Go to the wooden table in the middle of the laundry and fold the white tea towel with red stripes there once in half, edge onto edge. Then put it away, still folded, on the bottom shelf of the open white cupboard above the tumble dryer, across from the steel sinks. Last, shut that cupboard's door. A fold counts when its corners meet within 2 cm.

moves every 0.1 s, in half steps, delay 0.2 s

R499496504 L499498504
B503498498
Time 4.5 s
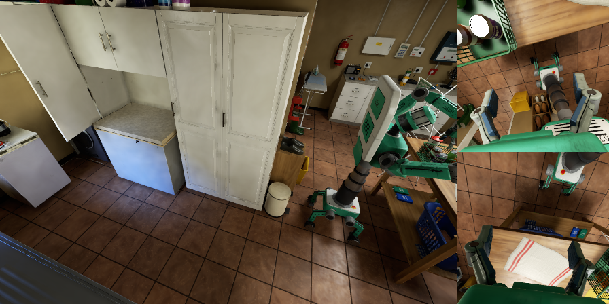C539 R876722458500600500537500593116e801663418 L929712546500600500462500407116e894644623

B512494491
R500498500 L500498500 B525489482
B537483474
B547477468
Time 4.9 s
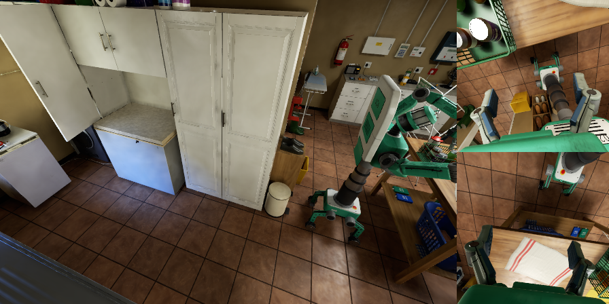C539 R876721456500600500539500592116e801663417 L931712543500600500461500408116e896644620

B554473462
B558471459
B558471458
B556473460
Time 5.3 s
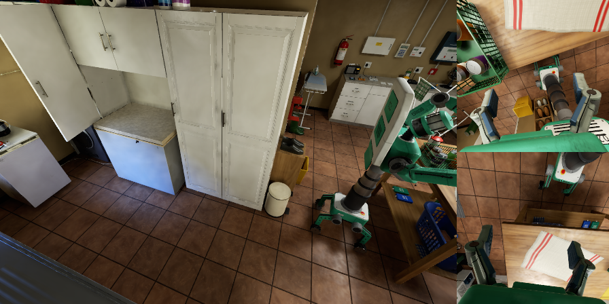C539 R881721433500600500548500588116e802664403 L944713514500600500452500412116e915644597

B551477464
B543481470
B532485477
B520491485
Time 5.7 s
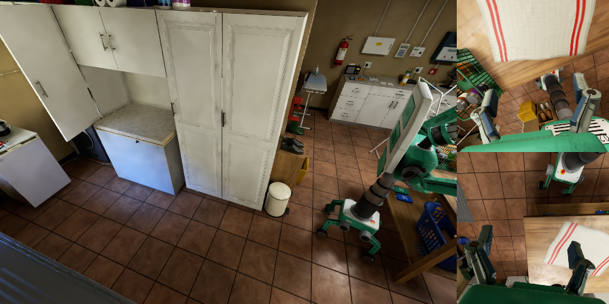C539 R883722406500600501557500582116e801663386 L955713480500600501443501418116e935643566

hold
hold
hold
hold
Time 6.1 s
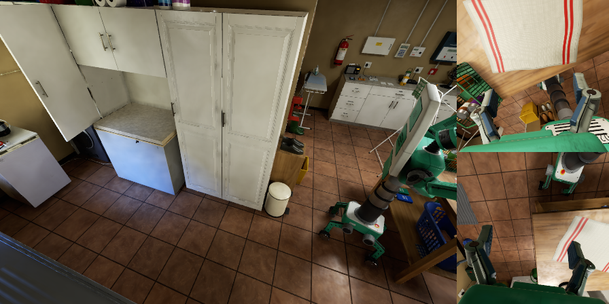C539 R883722398500600501560500580116e801663380 L957713469500600501440501420116e943643554

hold
hold
hold
hold
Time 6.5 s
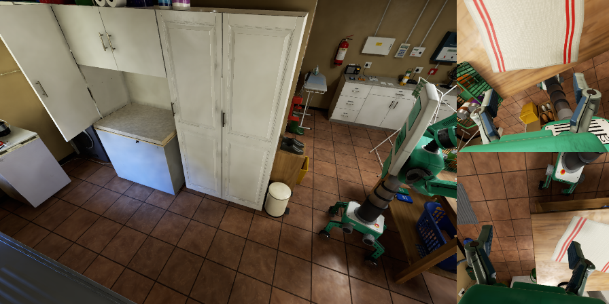C539 R883721400500600500560500580116e801663380 L958713471500600500440500420116e943644554

hold
hold
R516504504500510500496 L515506506500492500496
R533512502500520500489 L532516505500482500489
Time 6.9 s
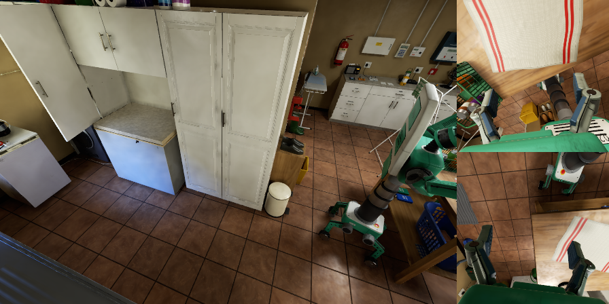C539 R882722399500600500560500580116e800663379 L957713470500600500440500420116e942644553

R553520500500528500500 L550528506500474500500
R564524501500534500483 L560532508500468500485
R567526502498538500500 L562534508498466500500
R566526501498540500493e571496511 L562534508498464500493
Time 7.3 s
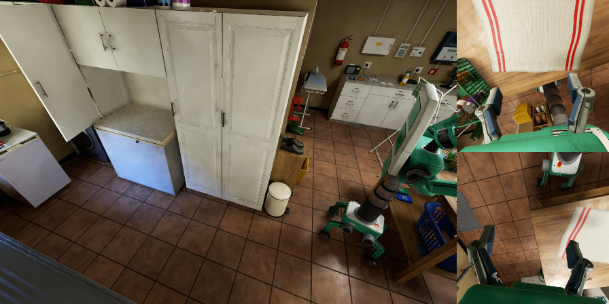C539 R890725399500600501571500570104e806661381 L964717471500600501452501413101e944645552

R566524501500538498500 L560534508500464500500
R566526499500538498493 L560534506500466498493
R566526499500538498500 L560534506500466498500
R564526499498538500493 L562532506499464498493e527528480
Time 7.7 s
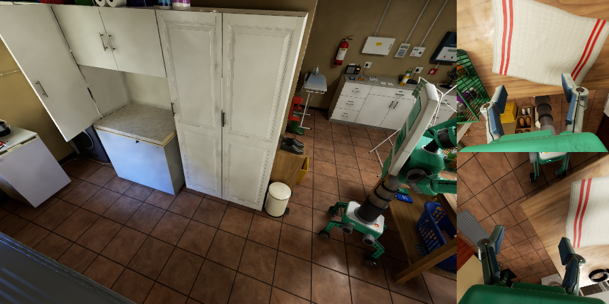C539 R904731398499600501588500548089e821659384 L977725472499600500476500403088e948648550

R566526501498538500500 L562534506498464500500
R566526501499538498493 L562534506498466500493
R566526499500540498500e570520517 L562534506500466500500
R564524499500538498493e570524517 L560534506500464498493
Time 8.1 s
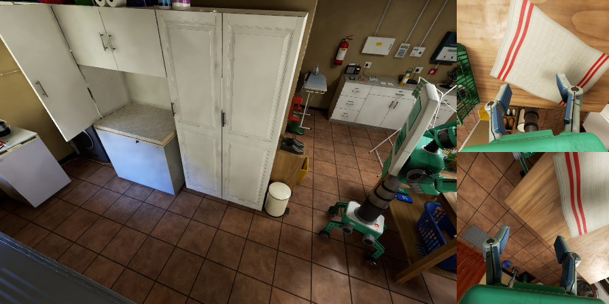C539 R918737398499600500598501522075e835660388 L991732473499600500501500400075e952653546

R564526499499538498500e572528519 L560534506500464498500
R564526499499538498493 L560534506499466498494
R564528499500538500500 L560532506498466500500
R564526499500538500493 L560532506500466500493
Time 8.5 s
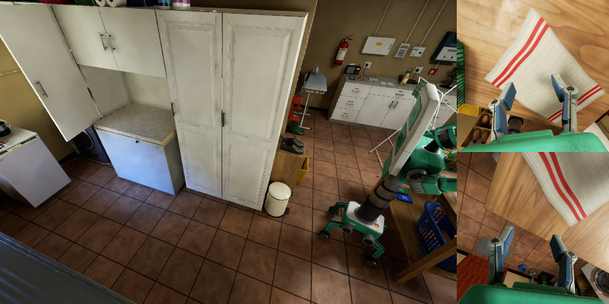C539 R932743398500600500600500494062e849663393 L999740474500600500526500403061e957659542

R564526499499538498500 L560534506500464498500
R564526499499538498493 L560534506500464498493
R562526498499538498500 L560534506500466498500
R564528499500538500492 L561534504499466498492
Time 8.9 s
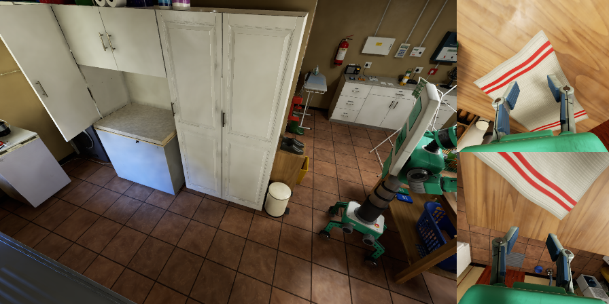C539 R946749397499600500594501467048e862670399 L999748475500600500549500413048e962667537

R564532497500538500500 L561540504499464498500
R563540496499536498500 L557546503500466500500
R547554493499526498500e553586519 L543560500500476500500
R529568490499516498500 L526568494500488498500
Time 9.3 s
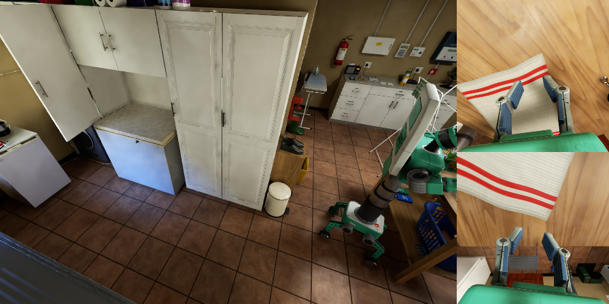C539 R960756397499600501582501442038e876680406 L999756476500600500570500428038e967678532

R512564491 L512562493
R503548495 L504546493500498498500
R497522497 L500522498
R496506499 L496506501
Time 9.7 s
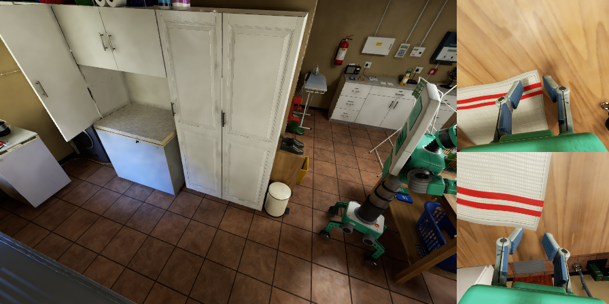C539 R967769395500600500575500434038e884694409 L999770475499600501575501434038e971692527

R496496499500500500500
hold
hold
hold
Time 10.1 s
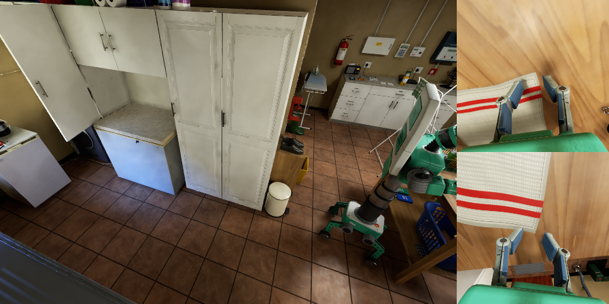C539 R967771395500600500575500434038e885696409 L999772475500600500576500435038e971694526

hold
R494496501 L493494503
R491494502 L491492502
R490494500 L491492502
hold
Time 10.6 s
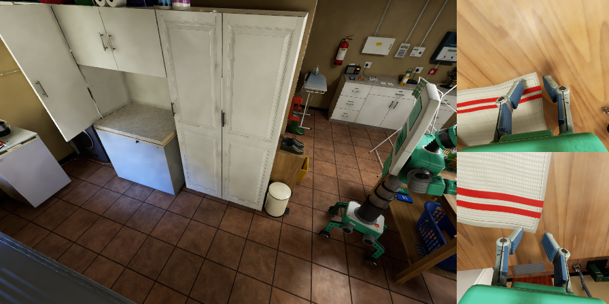C539 R967771395499600500576500435038e885697409 L999772475500600500576500435038e971694526

hold
hold
R497512503503500503490 L494512499501500502490
R497526505505500505500 L491524496503500505500
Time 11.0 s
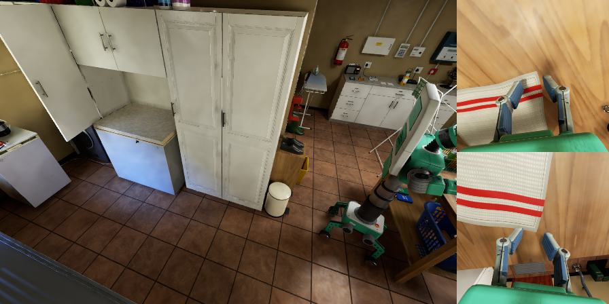C539 R966771395500600500576500434038e884695408 L999771475500600500576500435038e971693526

R497524503 L491522496503500505500
R498506501502500500500
hold
hold
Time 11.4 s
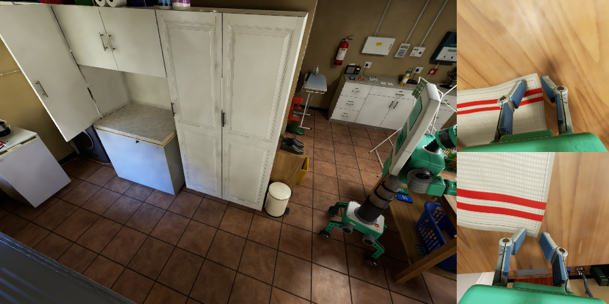C539 R967775395497600502575504434028e886700409 L999776474497600502576504435028e971698524

hold
hold
hold
R494498501
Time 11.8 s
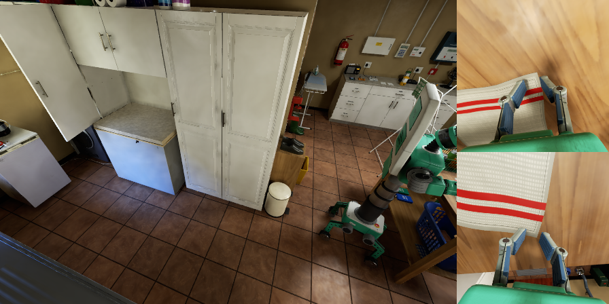C539 R967775395497600503575504434028e886700409 L999775474497600502576503435028e971698524

R494502501 L496500501
R494506499 L496506501
R496510501 L496510501
R496510501 L495508503
R496508501 L495506503
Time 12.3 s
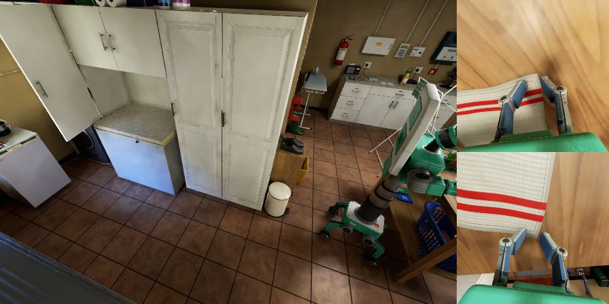C539 R967776395497600503575504434028e886701409 L999776474497600502576503435028e972698524

R494508501 L496506501
R494508501 L494508501
R494510501 L494508501
R496496499 L496496501
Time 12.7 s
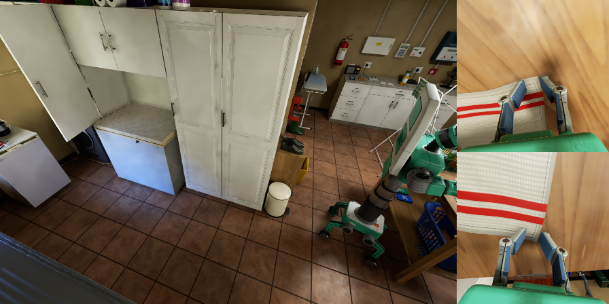C539 R967779396497600503575504434028e886702409 L999778474497600502576503435028e972700524

L496496501
R496498499
hold
hold
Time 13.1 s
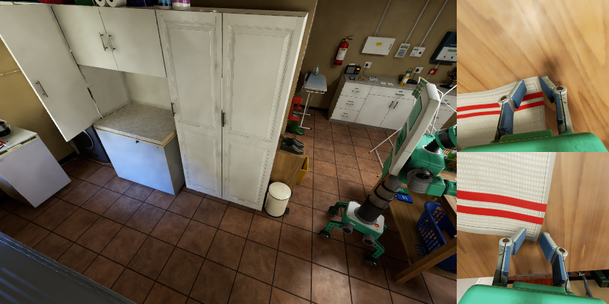C539 R967779395497600503575504434028e886702409 L999778474497600502576503435028e972700524

hold
L494498501
R494500501 L494500501
R494502501
R494504501
R496504499500500500488 L496502501500500500487
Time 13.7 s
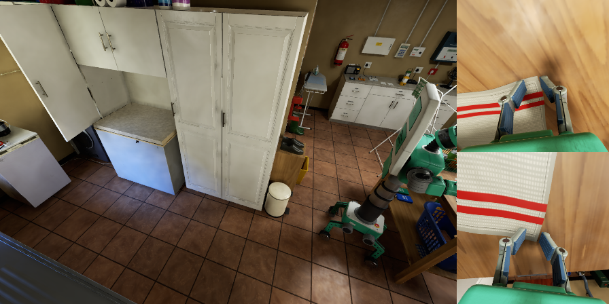C539 R967779395497600503575504434028e886702409 L999778474497600502576503435028e972700524

hold
hold
hold
R496504501500500500497
hold
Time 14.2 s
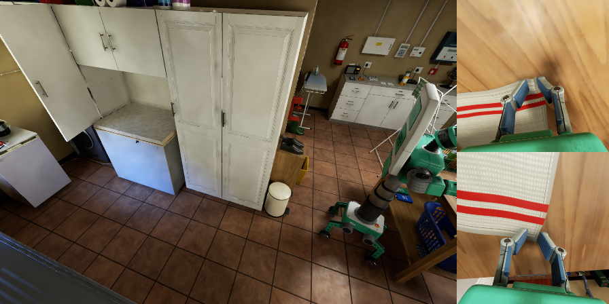C539 R967779395497600503575504434017e887703409 L999779474497600502576503435015e972700524

R496504501500500500493 L496502499500502500492
R496506501500500500493 L496502499500502500493
L496502499500500500495
R496504499500500500495
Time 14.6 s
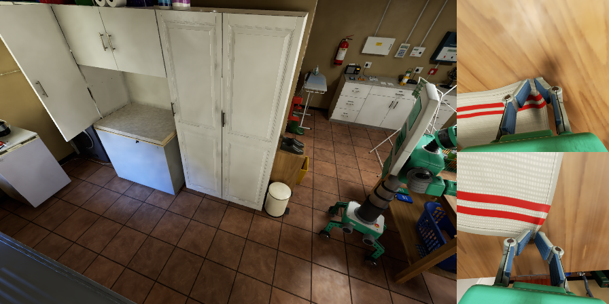C539 R967779395497600503575504434006e887703409 L999779474497600502575504434006e972700524

R496506499
hold
hold
L498504501
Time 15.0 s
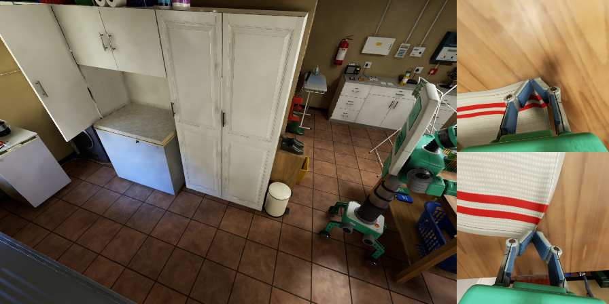C539 R967779395497600503575504434003e887703409 L999779474497600502576504435003e972701524

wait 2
R488488505497498497500 L490486506499500496500
R481470512495498495500 L483468512
R473446520 L472444522497500493500
R464432529497500495500 L464432531497500493500
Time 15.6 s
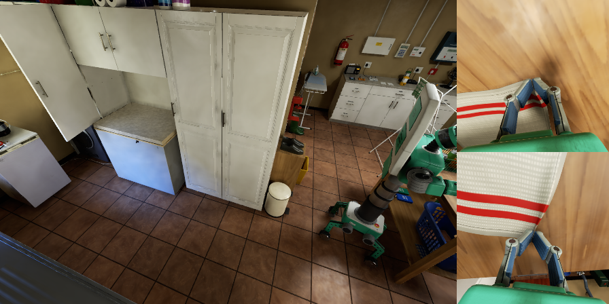C539 R966778396498600501576502435003e886701409 L999778475498600502575502434003e972699524

R460430532497500493500 L459430534496500491500
R455436533499500494500 L457436535496500491500
R452444536501500494500e457436492 L452442538496500489500
R450450539500500492500e454438493 L449448541495500485500
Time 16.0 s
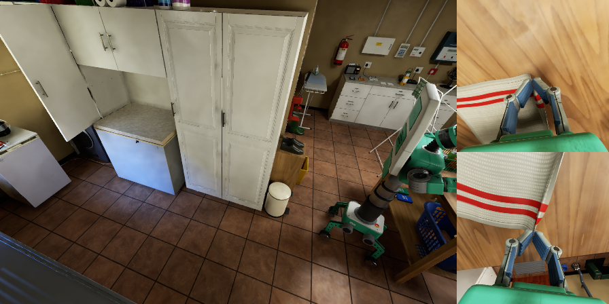C539 R959765402503600499576497435003e879683407 L999765480504600499575496434003e968679532

R447456543498500489500e453438499 L445454542494500482500
R444462544498500489500 L444462546494498482500
R442472546500498490500 L441472550494498482500e445438532
R441482548500498490500 L441482550494498482500e443444525
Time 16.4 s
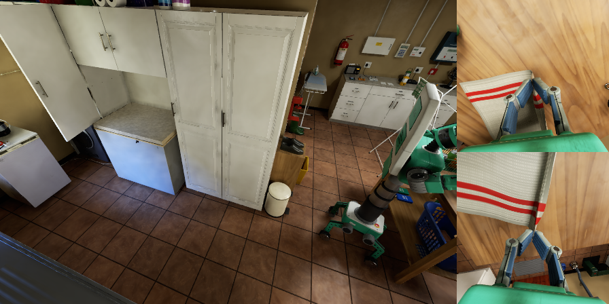C539 R949756410509600498576492435003e868667407 L999756489515599495574485435003e958659541

R441494548498500489500 L439492549494498482500e438450510
R439502547498500489500 L439502549494498480500e434456493
R439514547498498489500 L439514549494498480500
R442522546500498490500 L441522548494498482500
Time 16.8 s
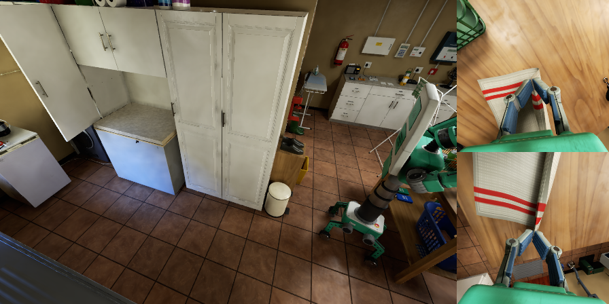C539 R937754420517599497575485435003e858655410 L999753499529595491573472437003e944646547

R446532545500500492500 L446530547495498485500
R452538540499500494500e507478557 L451536542496498489500
R459536534e514484563 L459536534
R470528524e515492549 L471530526
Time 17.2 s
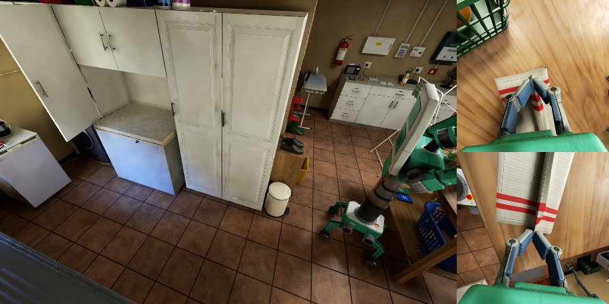C539 R926759429524597497574480436003e853648418 L994759509540591488569461439003e930640540

R483516512e512498526 L484516515
Re507502506
R498498500500500498500
hold
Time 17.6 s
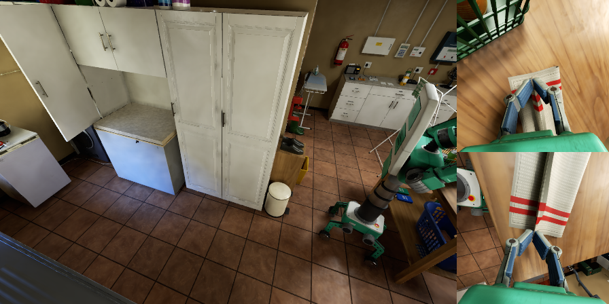C539 R921765433524597497574479436003e855645429 L989764514542590487569460440003e926641532

hold
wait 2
R498498500 L498498500
R500498500 L500498498
hold
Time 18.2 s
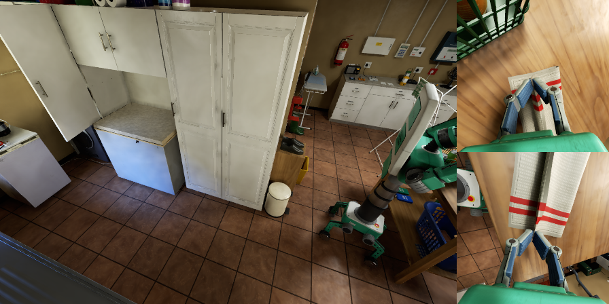C539 R921765433525597497574479436003e855645429 L989764513541590487569460440003e926641533

L498498500
hold
hold
hold
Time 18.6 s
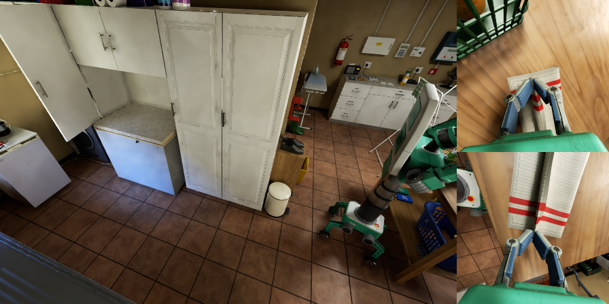C539 R921765433525597497574479436003e855645429 L990765513541590487569460440003e927642532

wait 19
R499496498 L499496498
R499496494 L497496493 B498502500
R498498489 L498496491 B496503500
R499498487 L500496490 B495504500
R501496486 L501496486 B494505500
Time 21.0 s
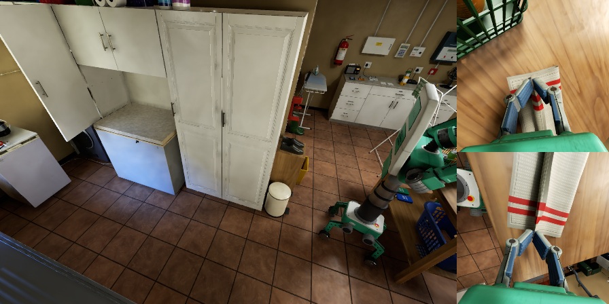C539 R921765433525597497574479436003e855645429 L989765513541590487569460440003e927642532

R503496480 L503498480 B493507500
R503498478 L503498478 B491508500
R503496478 L504498476 B490509500
R504496476 L504496474 B489510500
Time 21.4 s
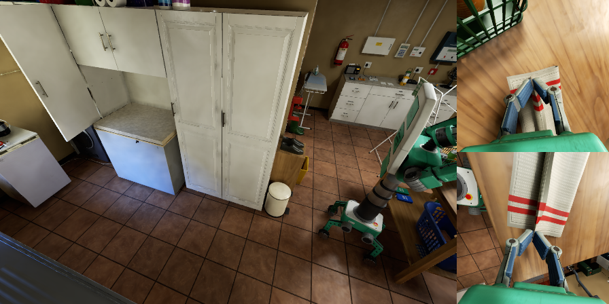C539 R921765432525597497574479436003e854646429 L989765513541590488569460440003e926642534

R503496472 L504496472 B489510500
R505498468 L505498470 B488510500
R505498468 L505498468 B487511500
R503498468 L503496468 B487511500
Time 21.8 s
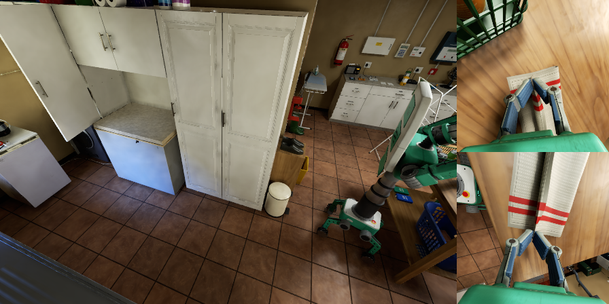C539 R921765433525597497574479436003e852647430 L990765513541590487569460440003e925644538

R503496468 L503496468 B487511500
R505496468e498516465 L505496468 B488511500
R505498468 L505498468 B488511500
R505498470 L505498470 B488511500
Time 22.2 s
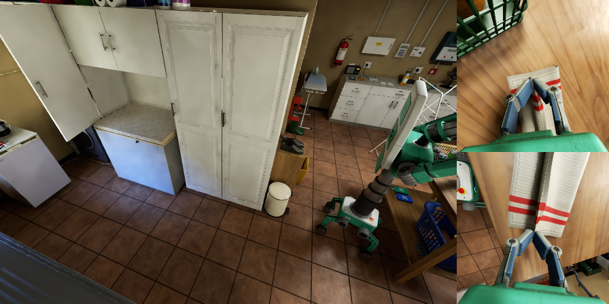C539 R921765433525597497574479436003e850649432 L989765513541590487569460440003e924645541

R503496472 L504498472 B488510500
R502496474 L502496476 B489510500
R504498476 L504496476 B490509500
R503498478 L503496478 B491508500
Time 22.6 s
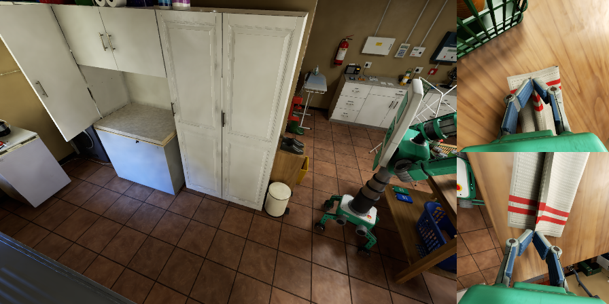C539 R921765433525597497574479436003e848651433 L989765513541590487569460440003e923647545

R502496482 L504498482 B493506500
R499496485 L499496485 B494505500
R501498488 L499496487 B495504500
R500498492 L500496492 B496503500
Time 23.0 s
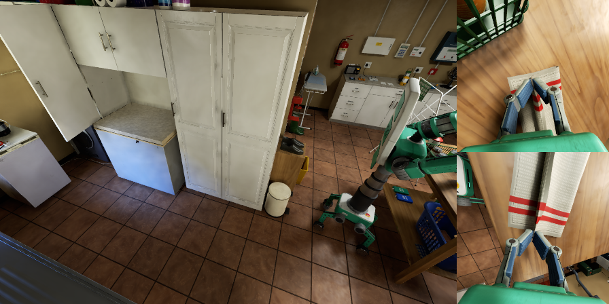C539 R921765433525597497574479436003e846653434 L989765513541590487569460440003e923648548

R499496496 L499498496
hold
R498498500
hold
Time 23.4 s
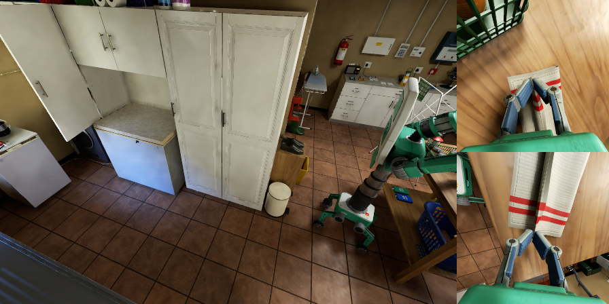C539 R921764433525597497574479436003e845653435 L989765513541590487569460440003e922649549

hold
hold
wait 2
Le500506492
Le493506486
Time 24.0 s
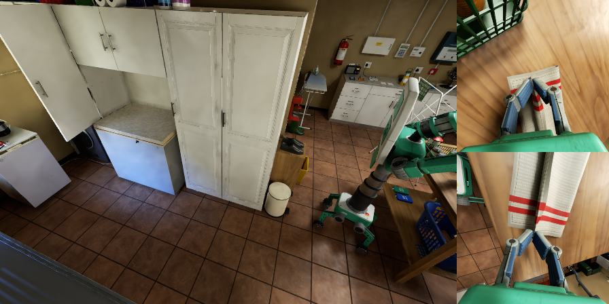C539 R921765433525597497574479436003e845653435 L989765513541590487569460440003e922649549

Le492508484
Le492508484
Le490508483
Le490508481
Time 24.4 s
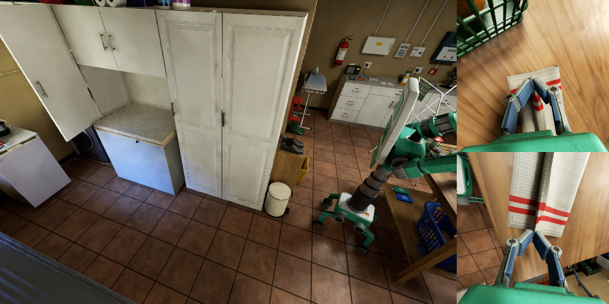C539 R921765433525597497574479436003e845653435 L989765513541590487569460440003e920649547

hold
Le490510481
hold
Re511498515 Le493510484
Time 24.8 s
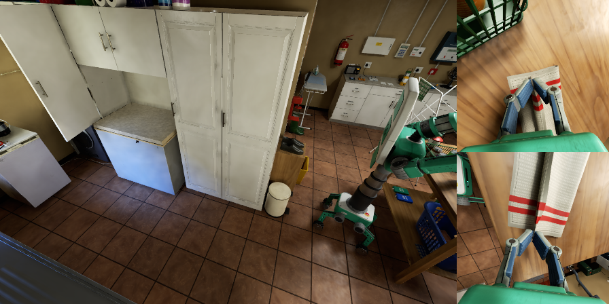C539 R921765433525597497574479436003e845653435 L989765513541590487569460440003e918650545

Re520490536
Re526488547
Re526490547
Re524494545
